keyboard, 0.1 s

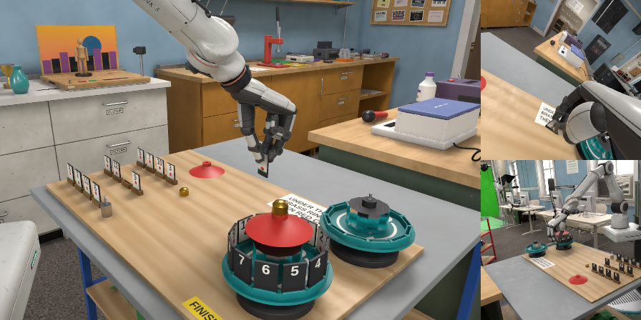R 59 296 863, 5 100 3, 83 -6 56, 0, tips 22 56 176, 33 77 178, 9 77 177, -15 61 79, -31 60 72. Base. Camera 465, 1 34 94, 100 -2 0

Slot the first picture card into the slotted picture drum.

> d22 r1 s9
